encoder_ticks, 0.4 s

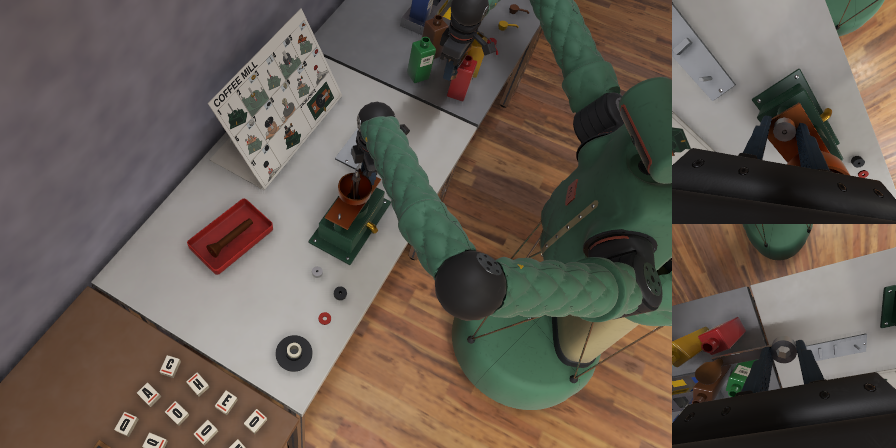R joints 116 67 -84 130 -62 106 -91, 509 -303 242, 0 0 -100, 38 93 0, 33. L joints 127 26 -117 108 120 -73 93, 688 2 140, 0 0 -100, -39 92 0, 36. Torso joints 480. Camera 691 897 1384, 4 -51 -86, -99 -15 4
3373,2813,1093,3529,1341,3251,1017,33,3499,2339,715,3276,3410,1221,3101,36,480

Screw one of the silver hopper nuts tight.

3372,2813,1093,3529,1340,3252,1018,0,3506,2334,706,3275,3417,1226,3151,36,481
